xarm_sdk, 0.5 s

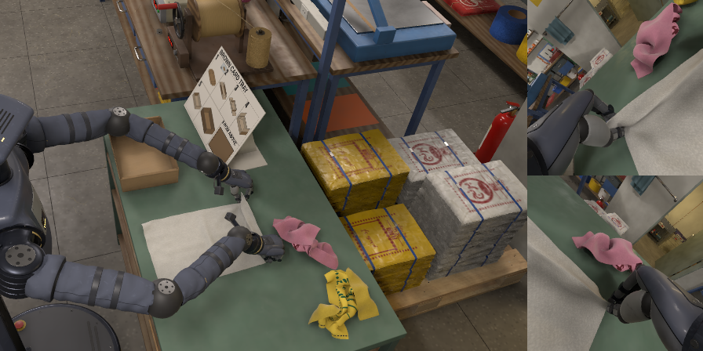R 752 -166 866, 13 0 -99, 98 13 13, 0, tips 13 38 125, 17 50 125, 4 43 122, -10 43 56, -22 42 51. L 752 89 866, 12 0 -99, -98 14 -12, 0, tips 15 -37 125, 24 -49 125, 7 -51 127, -10 -43 56, -22 -42 51. Base. Camera 224 -1038 2270, 33 62 -72, 93 -36 11
right.set_servo_cartesian([751.6, -166.2, 866.4, 172.6, 1.1, 97.4])
right.set_gripper_position(0)
right.move_thumb(13.1, 37.6, 125.0)
right.move_index(17.2, 49.5, 125.1)
right.move_middle(3.6, 42.8, 122.1)
right.move_ring(-10.0, 43.1, 55.8)
right.move_little(-21.7, 41.6, 51.0)
left.set_servo_cartesian([751.6, 88.9, 865.9, -173.1, 1.2, -98.2])
left.set_gripper_position(0)
left.move_thumb(15.1, -37.2, 125.5)
left.move_index(23.6, -49.0, 125.2)
left.move_middle(7.2, -51.4, 126.8)
left.move_ring(-10.1, -43.3, 55.7)
left.move_little(-21.9, -42.1, 50.8)
base.move(0.0, 0.0, 0.0)

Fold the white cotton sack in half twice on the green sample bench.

right.set_servo_cartesian([753.4, -166.3, 865.2, 172.1, 1.0, 97.3])
right.set_gripper_position(2)
right.move_thumb(17.5, 61.4, 115.3)
right.move_index(19.7, 35.8, 119.7)
right.move_middle(5.1, 39.2, 119.5)
right.move_ring(-10.2, 43.4, 55.6)
right.move_little(-21.1, 40.9, 51.3)
left.set_servo_cartesian([753.5, 88.5, 864.4, -172.5, 1.2, -98.0])
left.move_thumb(17.3, -62.5, 114.9)
left.move_index(20.2, -38.4, 120.4)
left.move_middle(5.0, -39.4, 119.5)
left.move_ring(-10.2, -43.0, 55.7)
left.move_little(-21.5, -42.1, 50.8)
